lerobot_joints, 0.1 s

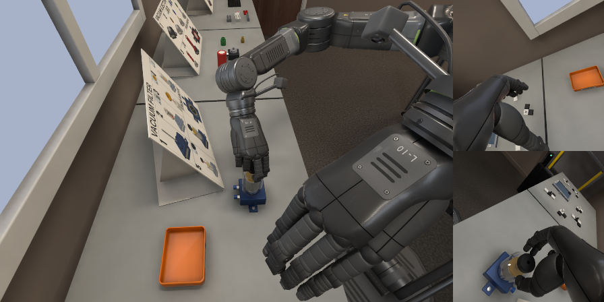R joints 80 54 -81 77 116 -70 -64, 509 -273 981, 0 0 -100, 16 99 0, 44, tips 15 17 124, 23 77 126, 6 77 125, -10 41 66, -22 39 59. L joints 82 -7 -35 69 20 -109 37, 583 -15 1200, 0 0 -100, -100 0 0, 96, tips 15 12 123, 21 -106 124, 4 -106 125, -13 -107 122, -28 -104 102. Torso joints 343. Camera 716 47 1457, -26 -62 -74, -91 42 -3
{"right_j1.pos": 79.6, "right_j2.pos": 53.8, "right_j3.pos": -80.8, "right_j4.pos": 77.4, "right_j5.pos": 116.1, "right_j6.pos": -70.4, "right_j7.pos": -64.0, "right_grip.pos": 46, "right_thumb_x.pos": 15.2, "right_thumb_y.pos": 17.5, "right_thumb_z.pos": 124.2, "right_index_x.pos": 23.5, "right_index_y.pos": 76.6, "right_index_z.pos": 125.5, "right_middle_x.pos": 6.0, "right_middle_y.pos": 76.5, "right_middle_z.pos": 124.9, "right_ring_x.pos": -9.9, "right_ring_y.pos": 40.6, "right_ring_z.pos": 65.6, "right_little_x.pos": -21.7, "right_little_y.pos": 38.7, "right_little_z.pos": 59.4, "left_j1.pos": 81.7, "left_j2.pos": -6.7, "left_j3.pos": -34.9, "left_j4.pos": 69.4, "left_j5.pos": 20.2, "left_j6.pos": -108.9, "left_j7.pos": 37.3, "left_grip.pos": 100, "left_thumb_x.pos": 15.0, "left_thumb_y.pos": 12.0, "left_thumb_z.pos": 123.1, "left_index_x.pos": 21.1, "left_index_y.pos": -105.6, "left_index_z.pos": 124.2, "left_middle_x.pos": 4.0, "left_middle_y.pos": -106.2, "left_middle_z.pos": 125.3, "left_ring_x.pos": -12.6, "left_ring_y.pos": -106.9, "left_ring_z.pos": 121.5, "left_little_x.pos": -28.1, "left_little_y.pos": -104.4, "left_little_z.pos": 102.2, "t1.pos": 342.7}

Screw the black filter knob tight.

{"right_j1.pos": 80.6, "right_j2.pos": 45.2, "right_j3.pos": -80.0, "right_j4.pos": 63.9, "right_j5.pos": 119.2, "right_j6.pos": -87.9, "right_j7.pos": -88.3, "right_grip.pos": 46, "right_thumb_x.pos": 15.4, "right_thumb_y.pos": 17.5, "right_thumb_z.pos": 124.2, "right_index_x.pos": 23.5, "right_index_y.pos": 76.5, "right_index_z.pos": 125.6, "right_middle_x.pos": 6.4, "right_middle_y.pos": 77.1, "right_middle_z.pos": 125.1, "right_ring_x.pos": -10.0, "right_ring_y.pos": 40.5, "right_ring_z.pos": 65.0, "right_little_x.pos": -21.3, "right_little_y.pos": 38.7, "right_little_z.pos": 59.2, "left_j1.pos": 81.7, "left_j2.pos": -6.7, "left_j3.pos": -34.8, "left_j4.pos": 69.5, "left_j5.pos": 20.2, "left_j6.pos": -109.0, "left_j7.pos": 37.3, "left_grip.pos": 100, "left_thumb_x.pos": 15.0, "left_thumb_y.pos": 12.0, "left_thumb_z.pos": 123.1, "left_index_x.pos": 21.1, "left_index_y.pos": -105.6, "left_index_z.pos": 124.2, "left_middle_x.pos": 4.0, "left_middle_y.pos": -106.2, "left_middle_z.pos": 125.3, "left_ring_x.pos": -12.6, "left_ring_y.pos": -106.9, "left_ring_z.pos": 121.5, "left_little_x.pos": -28.1, "left_little_y.pos": -104.4, "left_little_z.pos": 102.2, "t1.pos": 342.6}
